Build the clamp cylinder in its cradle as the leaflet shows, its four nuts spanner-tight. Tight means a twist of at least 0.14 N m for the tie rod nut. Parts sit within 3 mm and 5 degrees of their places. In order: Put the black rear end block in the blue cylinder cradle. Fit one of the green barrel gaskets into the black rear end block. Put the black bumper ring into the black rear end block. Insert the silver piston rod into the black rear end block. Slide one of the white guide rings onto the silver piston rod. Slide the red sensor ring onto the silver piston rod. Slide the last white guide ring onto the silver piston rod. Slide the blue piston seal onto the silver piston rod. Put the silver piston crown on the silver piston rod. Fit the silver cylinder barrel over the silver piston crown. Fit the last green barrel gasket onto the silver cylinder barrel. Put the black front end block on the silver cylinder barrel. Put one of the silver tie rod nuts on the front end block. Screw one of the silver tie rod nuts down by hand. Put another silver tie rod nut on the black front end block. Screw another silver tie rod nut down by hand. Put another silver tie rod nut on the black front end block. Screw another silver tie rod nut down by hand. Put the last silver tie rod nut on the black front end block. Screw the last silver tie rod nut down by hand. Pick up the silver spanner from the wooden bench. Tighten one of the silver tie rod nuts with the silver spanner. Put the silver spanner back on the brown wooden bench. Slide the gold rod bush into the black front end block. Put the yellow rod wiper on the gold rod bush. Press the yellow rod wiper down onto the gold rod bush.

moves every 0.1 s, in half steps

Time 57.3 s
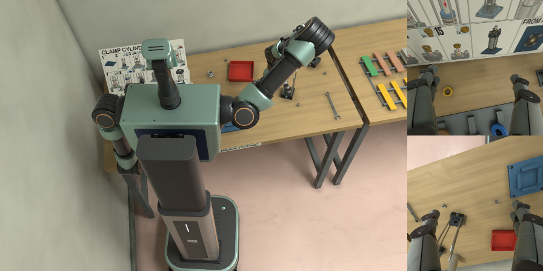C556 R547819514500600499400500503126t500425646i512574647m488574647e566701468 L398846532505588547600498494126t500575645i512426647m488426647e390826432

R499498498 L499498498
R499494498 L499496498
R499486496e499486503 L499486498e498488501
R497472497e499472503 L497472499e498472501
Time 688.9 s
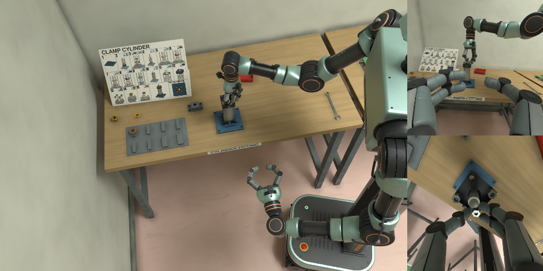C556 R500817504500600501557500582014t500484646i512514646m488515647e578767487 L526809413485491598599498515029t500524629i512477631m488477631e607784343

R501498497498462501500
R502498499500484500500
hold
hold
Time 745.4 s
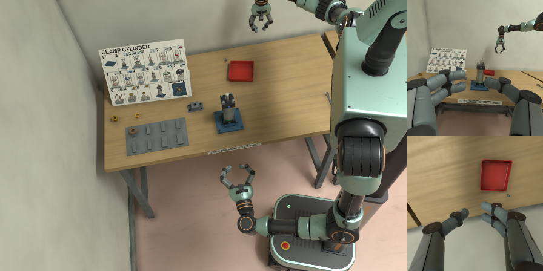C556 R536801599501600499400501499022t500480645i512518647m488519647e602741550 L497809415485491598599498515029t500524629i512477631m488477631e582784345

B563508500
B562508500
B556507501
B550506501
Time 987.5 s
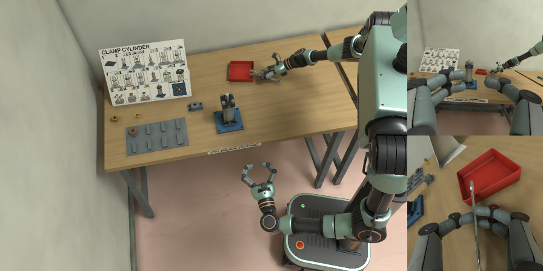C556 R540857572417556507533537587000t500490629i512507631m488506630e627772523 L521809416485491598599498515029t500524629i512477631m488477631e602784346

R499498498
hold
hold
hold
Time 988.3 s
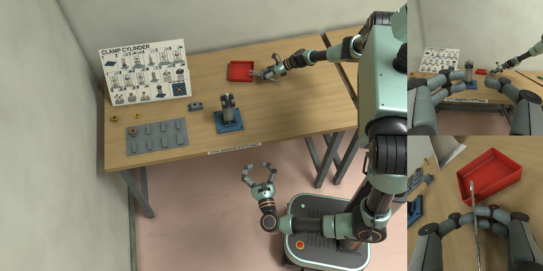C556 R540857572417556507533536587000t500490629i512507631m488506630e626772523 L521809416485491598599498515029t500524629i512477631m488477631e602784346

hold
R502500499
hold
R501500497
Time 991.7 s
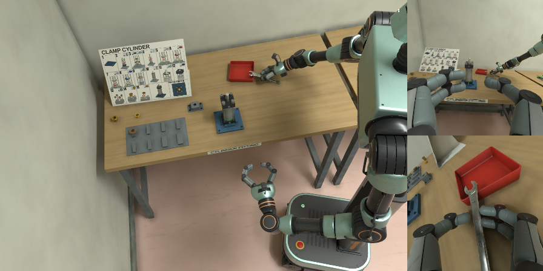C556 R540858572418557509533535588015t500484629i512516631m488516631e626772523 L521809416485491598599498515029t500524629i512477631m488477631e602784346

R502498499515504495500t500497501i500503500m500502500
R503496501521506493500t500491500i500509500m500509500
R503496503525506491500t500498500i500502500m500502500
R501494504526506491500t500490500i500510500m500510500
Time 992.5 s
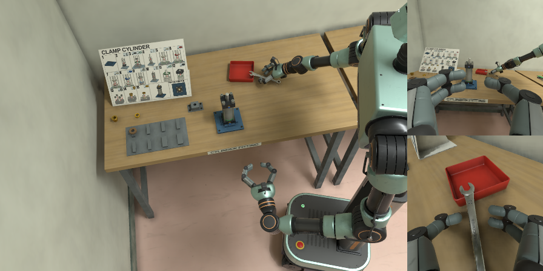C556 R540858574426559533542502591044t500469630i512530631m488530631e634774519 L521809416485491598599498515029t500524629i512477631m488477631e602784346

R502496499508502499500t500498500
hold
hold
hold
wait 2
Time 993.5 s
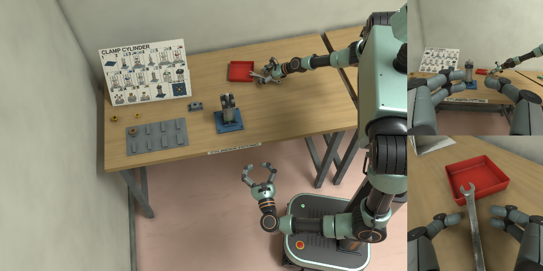C556 R540858573428562533542500591046t500468630i512531631m488531631e634774518 L521809416485491598599498515029t500524629i512477631m488477631e602784346

R500496500496498489500
R502498499495498485500
R502498499492496484500
R502498499492496482500
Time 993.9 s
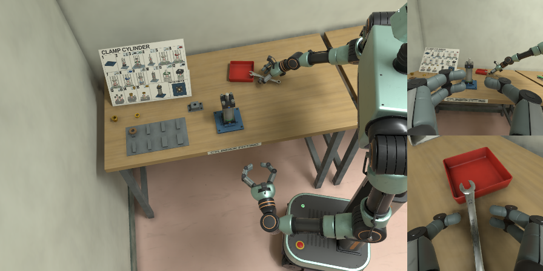C556 R540858574435571528539500592046t500468630i512531631m488531631e633773520 L521809416485491598599498515029t500524629i512477631m488477631e602784346

R502496499493496481500
R499496498493496481500
R499496498492496482500
R499496498492496482500
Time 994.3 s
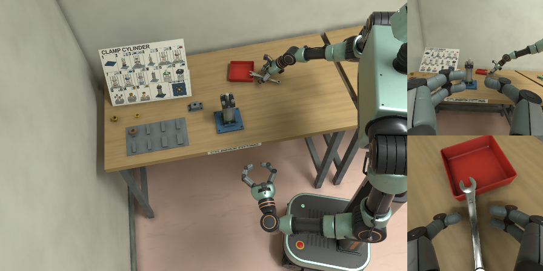C556 R540858574445580522537500593046t500468630i512531631m488531631e631772523 L521809416485491598599498515029t500524629i512477631m488477631e602784346

R499496498492496482500
R499498498492496484500
R500500500494496483500
R500502500493496481500
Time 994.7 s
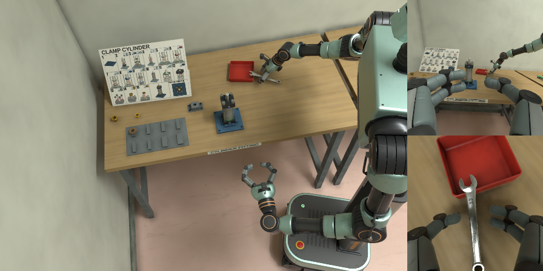C556 R540859574455588516534500594046t500468630i512531631m488531631e626771525 L521809416485491598599498515029t500524629i512477631m488477631e602784346

R499502498492496482500
R497502499492496482500t500499501
R497502499492496482500t500501500i500498499m500498499
R497502499493496481500i500499500m500499500
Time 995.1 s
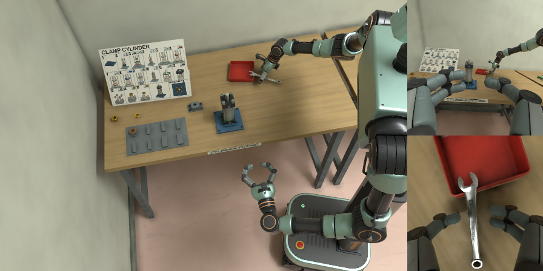C556 R539860574466594509532502595046t500468630i512530630m488530630e617770525 L521809416485491598599498515029t500524629i512477631m488477631e602784346

R499502498494496483500i500498499m500498499
R499502498495498485500t500502499i500497500m500497500
R501500497495498487500i500500501m500499500
R501500497496498489500t500504499i500499500m500499500
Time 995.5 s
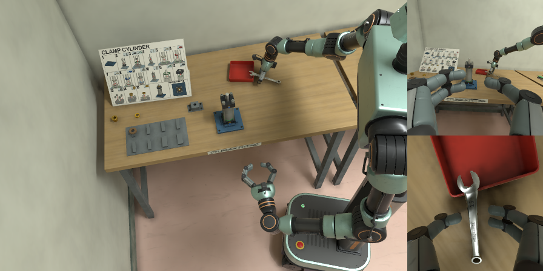C556 R539861573475597505530502595042t500469629i512528630m488528630e609769525 L521809416485491598599498515029t500524629i512477631m488477631e602784346

R499498498497498491500t500504500i500497500m500497500
Rt500505500i500495500m500495500
R502498499499500498500
R504498499t500499500i500499500m500500501
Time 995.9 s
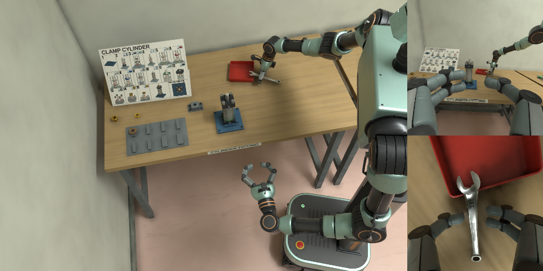C556 R539861574480598503529503596034t500474629i512525630m488525630e605768526 L521809416485491598599498515029t500524629i512477631m488477631e602784346

Rt500502499i500498499m500498499
Rt500501500i500499500m500499500
Rt500501500i500498500m500498500
Rt500503499i500496499m500496499
Rt500501500i500499500m500499500
Rt500504499i500498499m500497499
Rt500499501i500502501m500501501
Rt500499501
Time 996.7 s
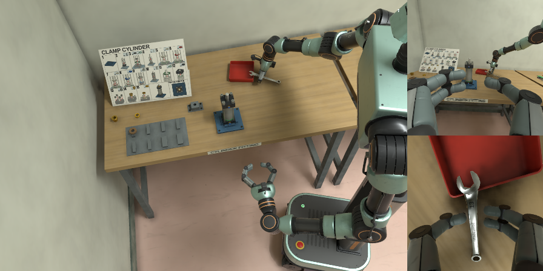C556 R539861574480598503530503596029t500477629i512522630m488522630e605768526 L521809416485491598599498515029t500524629i512477631m488477631e602784346

Rt500502501i500497501m500497501
Rt500501500i500499500m500499500
R501496497t500504499i500496499m500497499
Rt500501500i500499500m500499500
R501498497t500503499i500498499m500497499
R501498497t500502500i500498500m500498500
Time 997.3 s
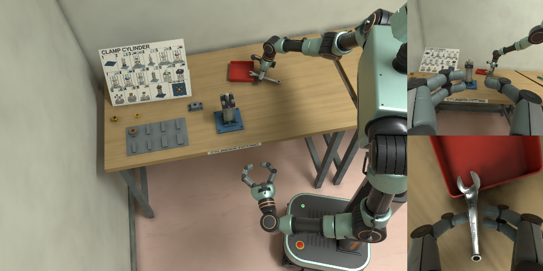C556 R539861573480598503530503595023t500479629i512519630m488519630e605768526 L521809416485491598599498515029t500524629i512477631m488477631e602784346

hold
Ri500499501
Rt500501500i500499500m500498500
Rt500500501i500500501m500500501
hold
hold
Rm500501500
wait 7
R501496497
hold
hold
hold
R503496497
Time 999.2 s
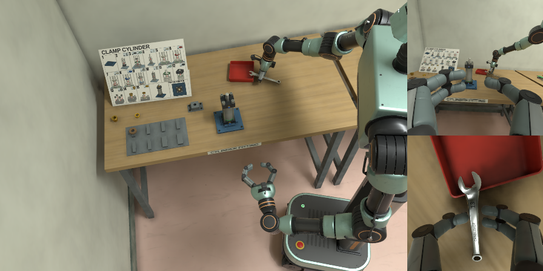C556 R539861573480598503529503596021t500481630i512518631m488518631e605768525 L521809416485491598599498515029t500524629i512477631m488477631e602784346

hold
hold
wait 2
Rt500505500i500495500m500496500
Rm500495500
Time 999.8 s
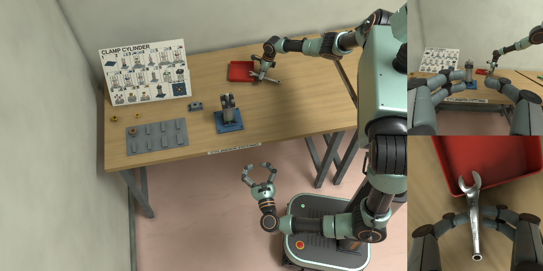C556 R539861573480598503529503596019t500482630i512517631m488518631e606768526 L521809416485491598599498515029t500524629i512477631m488477631e602784346

Rt500505500i500494500m500495500
Rt500504500i500494500m500495500
Rt500498499i500499499m500495500
Rt500500498i500498498m500499499
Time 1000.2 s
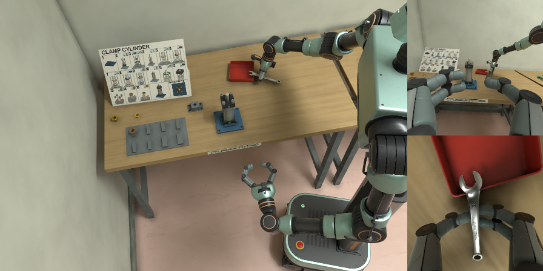C556 R539861573480598503530503595012t500484630i512513632m488512631e606768526 L521809416485491598599498515029t500524629i512477631m488477631e602784346

Rt500503497i500497497m500498498
Rt500507496i500495497m500497497
hold
Rt500506497i500495498m500496498
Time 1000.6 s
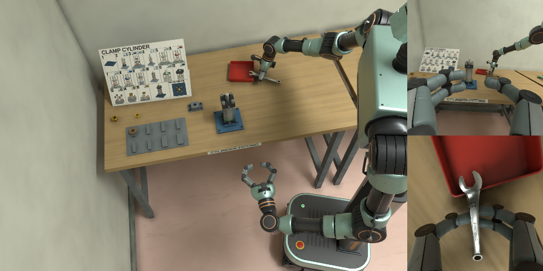C556 R539861573480598503530503595010t500486629i512512630m488512630e606768525 L521809416485491598599498515029t500524629i512477631m488477631e602784346

hold
hold
R502488499m500495498
R501480497
R502470493499498498500
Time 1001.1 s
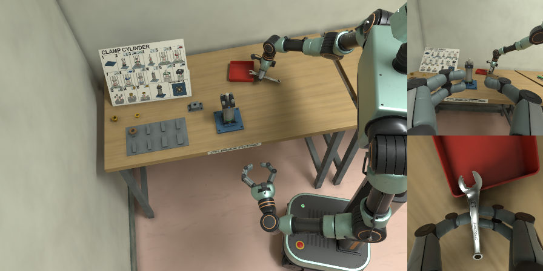C556 R539859573480598503530503595010t500486629i512512630m488512630e607768526 L521809416485491598599498515029t500524629i512477631m488477631e602784346

R504464486499496496500
R502458474501494496500
R501458460501490491500
R498456452502488489500
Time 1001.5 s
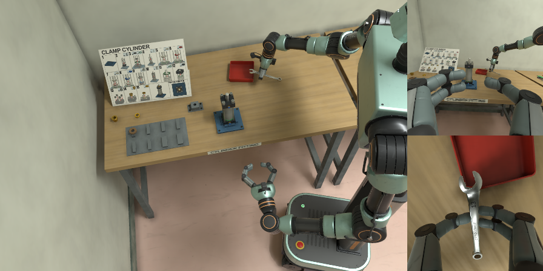C556 R539852568483599503525502597010t500486629i512512630m488512630e613769526 L521809416485491598599498515029t500524629i512477631m488477631e602784346

R496454453502488489500
R497454455500488487500
R497452455500488487500
R495454455500488489500
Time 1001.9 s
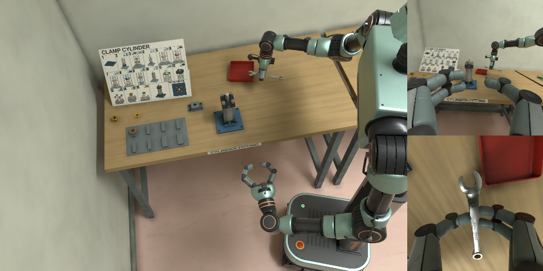C556 R538842558492600503516499599010t500486629i512512630m488512630e615771524 L521809416485491598599498515029t500524629i512477631m488477631e602784346

R495458455500488489500
R494460453500486489500
R491462450501484491500
R487462450501484496500
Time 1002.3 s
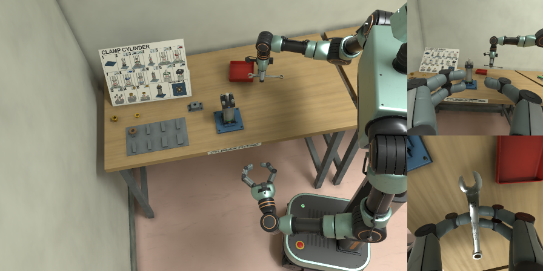C556 R536834549499600503506497600010t500486629i512512630m488512630e613773521 L521809416485491598599498515029t500524629i512477631m488477631e602784346

R482462449501484497500
R477464447499482498500
R475468447499480498500
R478470448500482500500
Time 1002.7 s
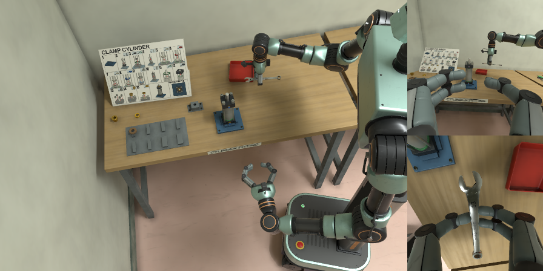C556 R532827538499600503493497600010t500486629i512512630m488512630e609775515 L521809416485491598599498515029t500524629i512477631m488477631e602784346

R480472448500482500500
R480470450500482500500
R481466452500480500500
R481466452500482500500
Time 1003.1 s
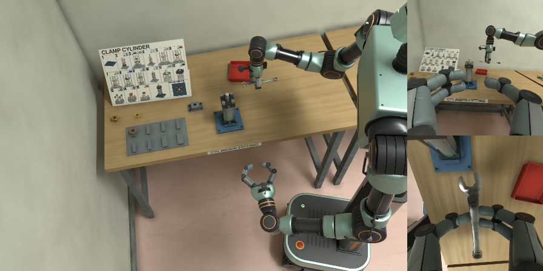C556 R527821527499600503480497598010t500486629i512512630m488512630e605778508 L521809415485491598599498515029t500524629i512477631m488477631e602784346

R479468452500482500500
R477470451499482498500
R477474451499482498500
R470484451500482500500
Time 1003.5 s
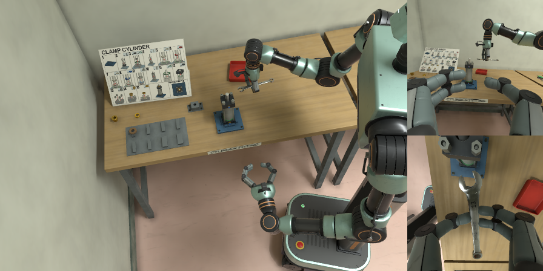C556 R522815517499600503467497594010t500486629i512512630m488512630e598779500 L521809415485491598599498515029t500524629i512477631m488477631e602784346

R465496455500484500500
R466504463500488500500t500505498m500495497
R469510473500490500500
R480512486
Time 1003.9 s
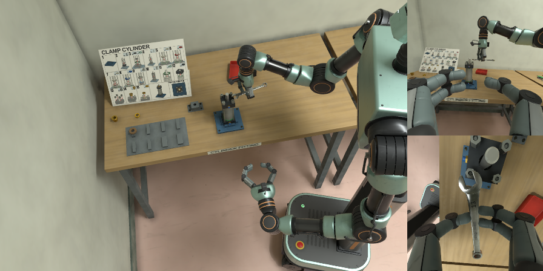C556 R514816509499600503458497591010t500485629i512512630m488512630e591778491 L521809415485491598599498515029t500524629i512477631m488477631e602784346

R494512496
R500508500
R502502499
hold
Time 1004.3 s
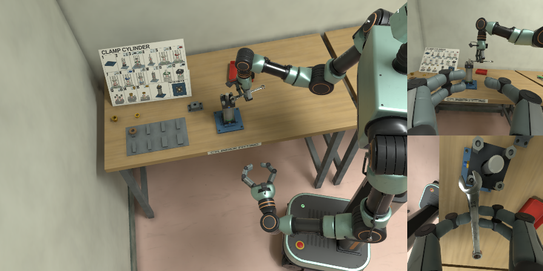C556 R513818509499600503457497590010t500485629i512512630m488512630e590778491 L521809415485491598599498515029t500524629i512477631m488477631e602784345

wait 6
R503498501
hold
R503498501
hold
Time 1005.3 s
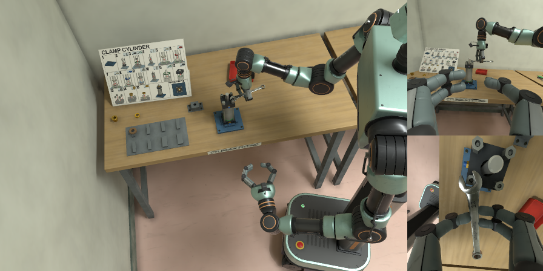C556 R513818509499600503457497590010t500485629i512512630m488512630e590778491 L521809415485491598599498515029t500524629i512477631m488477631e602784345

hold
hold
R501498502500498500500
R501500504
R501500504497496499500
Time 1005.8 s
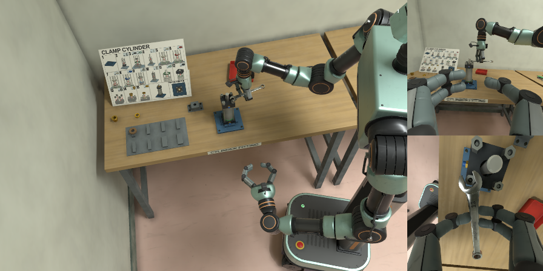C556 R513819509499600502456497590010t500485629i512512630m488512630e590778491 L521809415485491598599498515029t500524629i512477631m488477631e602784345

R501502504497496499500
R499502504499496498500
R501502504499496498500
R501502502497496499500
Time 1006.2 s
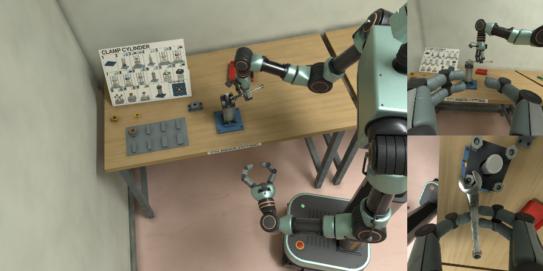C556 R513820510501600501453499588010t500485629i512512630m488512630e589777492 L521809415485491598599498515029t500524629i512477631m488477631e602784345

hold
R503500501500498500500
hold
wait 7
R502498499
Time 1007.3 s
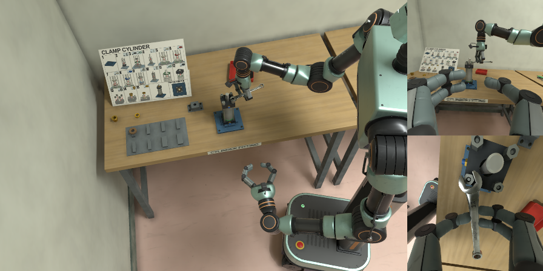C556 R513820510501600501452500588010t500485629i512512630m488512630e589777493 L521809415485491598599498515029t500524629i512477631m488477631e602784345

R501500497
R501502497
hold
R502500499
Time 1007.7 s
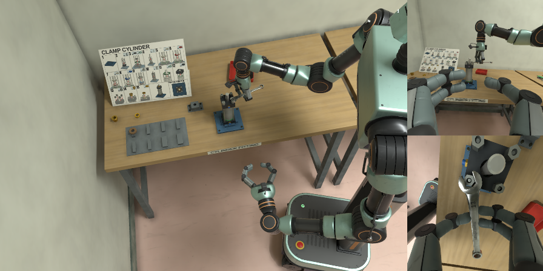C556 R513821510501600501452500588010t500485629i512512630m488512630e589777492 L521809415485491598599498515029t500524629i512477631m488477631e602784345

hold
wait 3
Ri500496499m500494496
hold
hold
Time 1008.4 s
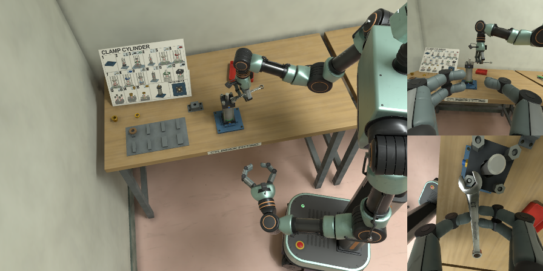C556 R513821510501600501452500588010t500485629i512512631m488512630e589777492 L521809415485491598599498515029t500524629i512477631m488477631e602784345

Rt500508496i500494498m500493496
Rm500493495
R504498499t500509495i500493497m500492495
hold
hold
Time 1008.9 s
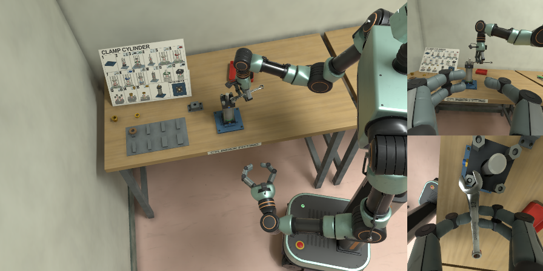C556 R513821510501600501452500588009t500486629i512512631m488511629e589777492 L521809415485491598599498515029t500524629i512477631m488477631e602784345

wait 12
R504498499
R504500499
hold
hold
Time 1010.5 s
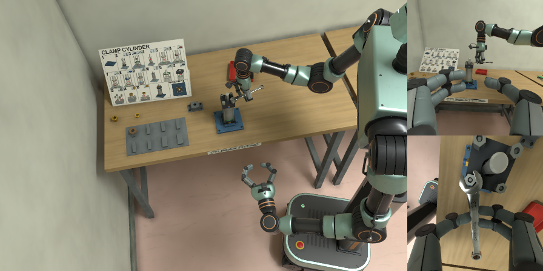C556 R513821510501600501452500588009t500486629i512512631m488511629e590777492 L521809415485491598599498515029t500524629i512477631m488477631e602784345

R503498501
hold
Rt500509496i500492496m500493497
hold
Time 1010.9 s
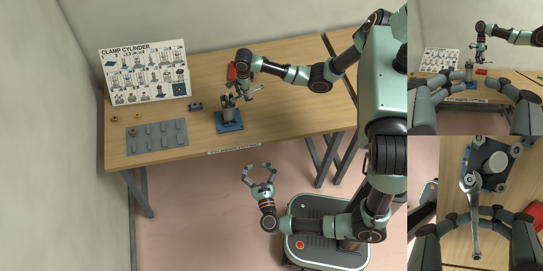C556 R513821510501600501452500588009t500486629i512512631m488511629e590777492 L521809415485491598599498515029t500524629i512477631m488477631e602784345

hold
R502498499
R502500499
R501500497
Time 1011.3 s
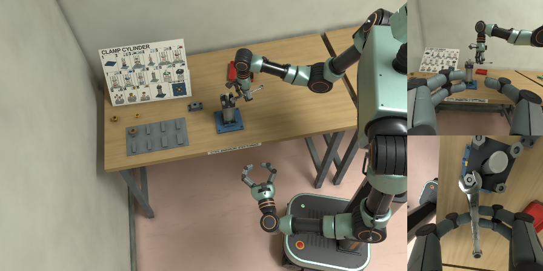C556 R513821510501600501452500588009t500486630i512512631m488512630e590777492 L521809415485491598599498515029t500524629i512477631m488477631e602784345

R501500497
hold
R502500499
hold
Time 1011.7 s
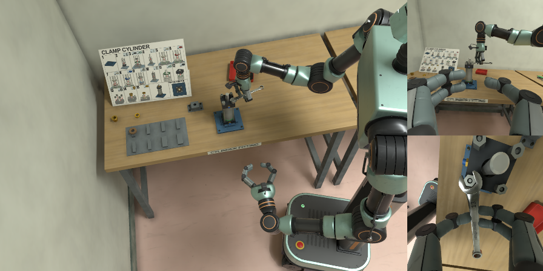C556 R513822510501600501452500588009t500486630i512512631m488512630e590777492 L521809415485491598599498515029t500524629i512477631m488477631e602784345

hold
hold
R503498497500502500500t500509495m500492496
R505498496500504500500i500491496
R505496496500508500500
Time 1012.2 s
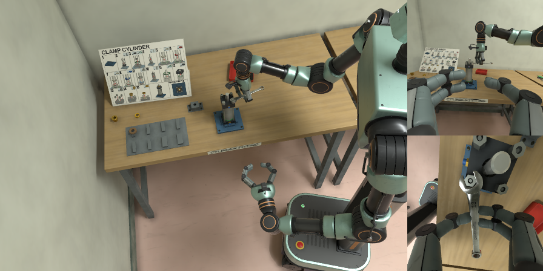C556 R513822509501600501454500589009t500486629i512512631m488511630e590777492 L521809415485491598599498515029t500524629i512477631m488477631e602784345

R504496494500512500500
R504498494500512500500
R506498494500512500500
R506496494500512500500
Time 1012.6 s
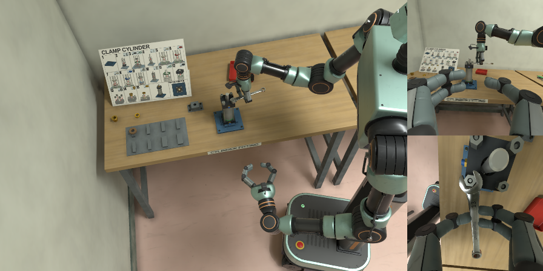C556 R514822508501600500461500592009t500486630i512512631m488511630e590777491 L521809415485491598599498515029t500524629i512477631m488477631e602784345

R504496494500512500500
R504498494500512500500
R504498492500512500500
R504496494500512500500
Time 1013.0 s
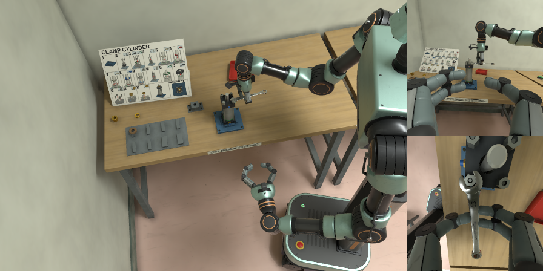C556 R514822507501600500470500595009t500486630i512512631m488511630e590778490 L521809415485491598599498515029t500524629i512477631m488477631e602784345

R504496494500512500500
R504498494500512500500
R506500494500512500500
R505498496500510500500
